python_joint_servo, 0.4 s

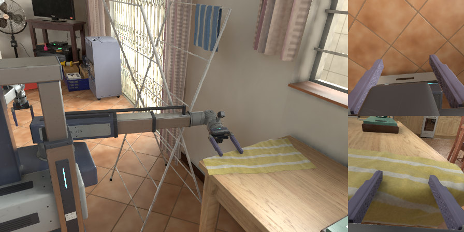R joints 104 145 145 100 89 90, -341 -792 773, -96 21 -17, 21 98 0, 80. L joints -19 120 120 0 -90 19, 654 -42 577, 0 0 -100, 0 -100 0, 80. Torso joints 325. Camera -990 -148 1343, 78 -45 -43, -47 -88 5
right.servo_j([1.807, 0.145, 0.145, 1.743, 1.550, 1.567])
right.gripper.move(0.080)
left.servo_j([-0.336, 0.120, 0.120, 0.001, -1.570, 0.335])
left.gripper.move(0.080)
torso.move(0.325)

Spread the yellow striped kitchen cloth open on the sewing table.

right.servo_j([1.817, 0.144, 0.144, 1.756, 1.532, 1.564])
